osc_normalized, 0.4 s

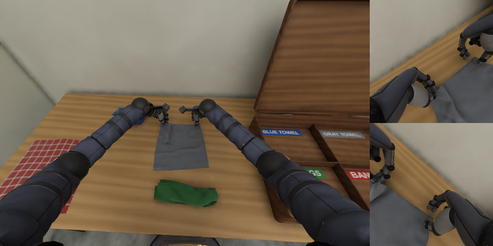R 666 -58 41, -5 6 -100, 100 9 -4, 27, tips 15 25 125, 24 66 125, 6 68 125, -10 41 63, -21 40 58. L 656 109 47, -11 -21 -97, -98 18 7, 0, tips 16 -41 123, 24 -54 125, 6 -54 124, -10 -43 56, -22 -41 51. Base. Head 0 50. Camera 127 0 671, 64 0 -77, 0 -100 0

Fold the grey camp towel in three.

[-0.010, 0.005, -0.113, 0.000, 0.000, 0.000, 0.38, 0.000, 0.000, 0.000, 0.000, 0.000, 0.000, 0.000, 0.000, 0.000, 0.000, 0.000, 0.007, -0.002, -0.006, 0.005, 0.000, 0.000, 0.000, -0.008, -0.002, 0.000, 1.00, 0.000, 0.000, 0.000, 0.000, 0.000, 0.000, 0.000, 0.000, 0.000, 0.000, 0.000, 0.000, 0.000, 0.000, 0.000, 0.000, 0.000, 0.000, 0.000, 0.000]
